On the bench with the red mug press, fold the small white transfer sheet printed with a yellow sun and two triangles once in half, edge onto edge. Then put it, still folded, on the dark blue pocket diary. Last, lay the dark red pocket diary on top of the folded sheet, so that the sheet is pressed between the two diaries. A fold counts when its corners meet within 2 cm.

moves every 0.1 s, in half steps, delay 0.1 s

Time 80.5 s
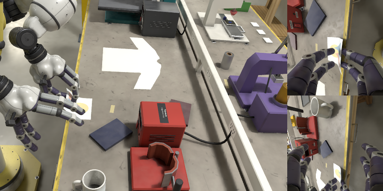C540 R444713439564577505424564493202t529383735i529617735m471617735r471383735e316650342 L446723501548588504412548493021t529533734i529487735m471487734r471533735e460601592

L507492500499500506500
L503496500
hold
hold
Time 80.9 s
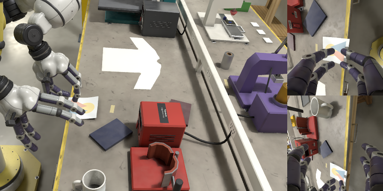C540 R444713438564577505424564493202t529383735i529617735m471617735r471383735e316650342 L448722501544590504411544493021t529533734i529487735m471487734r471533735e461602594

hold
hold
hold
hold
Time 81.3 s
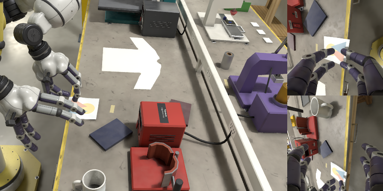C540 R444713439564577505424564493202t529383735i529617735m471617735r471383735e316650343 L448722501545589504411545493021t529533734i529487735m471487734r471533735e461601594

hold
hold
Lt500508500r500508500
Lt500519502r500512502
Lt500522503r500514503
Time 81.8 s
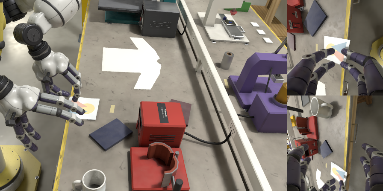C540 R444713439564577505424564493202t529383735i529617735m471617735r471383735e316650343 L447722501545589504411545493030t529542735i529487735m471487734r471540735e461601594

Lt500521502r500514502
Lt500518500r500512501
Lt500516498r500511500
Lt500515498r500510500
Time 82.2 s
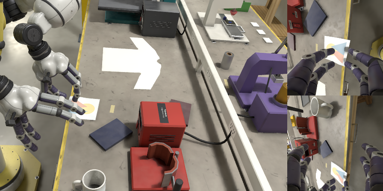C540 R444713439564577505424564493202t529383735i529617735m471617735r471383735e316650343 L447722501545589504411545493054t529566737i529487735m471487734r471554737e461601594

Lr500510499
Lr500510499
Lr500510499
Lr500510499
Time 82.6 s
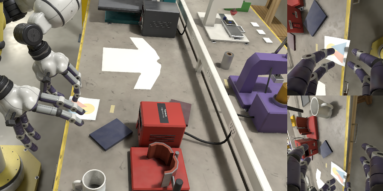C540 R444713439564577505424564493202t529383735i529617735m471617735r471383735e316650343 L447722501545589504411545493065t529578735i529487735m471487734r471566737e461601594

Lr500510498
L500502500500500497500
L497510500501502492500r500504499
L493520500501502484500
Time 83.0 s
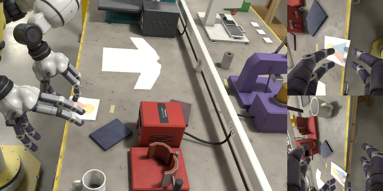C540 R444713439564577505424564493202t529383735i529617735m471617735r471383735e316650343 L448722501546589504412546493066t529578735i529487735m471487734r471577735e461601594

L488530501501504477500
L487538502501506470500
L487540502501506467500
L484542501501506467500e462500380
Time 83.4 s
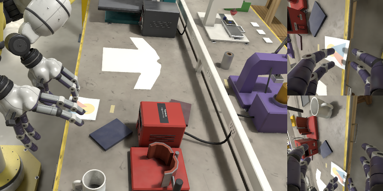C540 R444713439564577505423564493202t529383735i529617735m471617735r471383735e316650343 L446728502561579503421561496066t529578735i529487735m471487734r471577735e458600581

L484542501503504469500
L484540501504504471500
L488532501503504476500
L493524500501504484500
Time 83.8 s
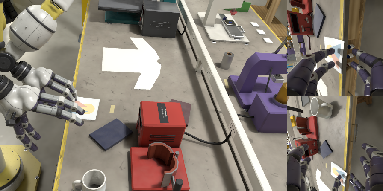C540 R444713438564577505423564493202t529383735i529617735m471617735r471383735e316650343 L444736502577563502437577499066t529578735i529487735m471487734r471577735e450602554

L497518502501502492500
L498516501
L498516501
L498512501
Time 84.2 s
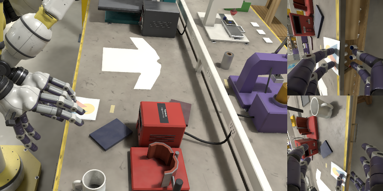C540 R444713438564577505424564493202t529383735i529617735m471617735r471383735e316650343 L444740502581559501441581500066t529578735i529487735m471487734r471577735e446606543

L500508500
hold
hold
hold
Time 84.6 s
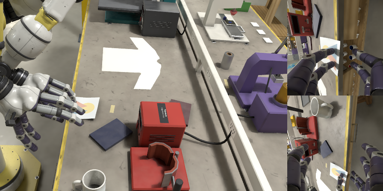C540 R444713439564577505424564493202t529383735i529617735m471617735r471383735e316650343 L444741502581559501441581500066t529578735i529486735m471487734r471577735e446608542

L497502500
hold
L493502500
L490500500500498500500
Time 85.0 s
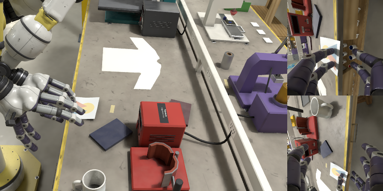C540 R444713438564577505424564493202t529383735i529617735m471617735r471383735e316650343 L443741502581559501441581500066t529578735i529486735m471487735r471577735e446608542

L487500499
L487500499500496500500
L487500499
L486500498
